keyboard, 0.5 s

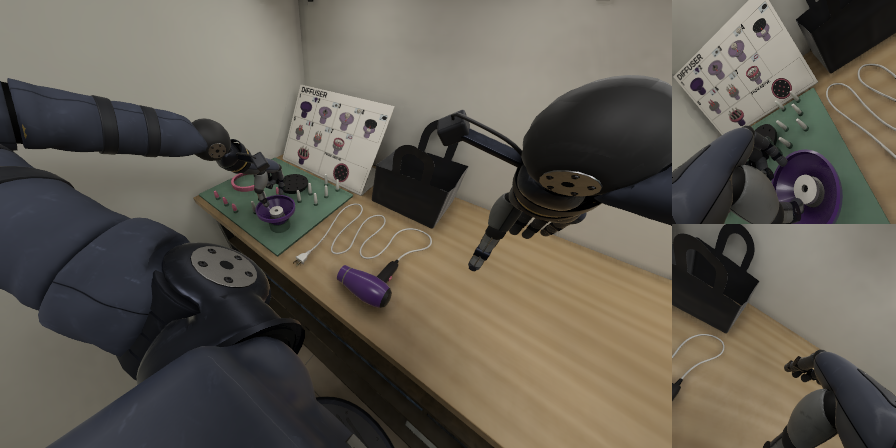R 241 261 227, 0 100 0, 76 0 65, 96, tips 15 -12 123, 21 106 124, 4 106 125, -13 107 122, -28 104 102. L -170 375 491, 0 100 1, -49 1 -87, 27, tips 15 -17 124, 15 -76 126, 7 -43 74, -10 -41 66, -21 -40 59. Base. Head 49 44. Camera 496, 0 70 71, 100 0 0

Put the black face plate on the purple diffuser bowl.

L> d3 r12 w49 q5 little 0 1 1
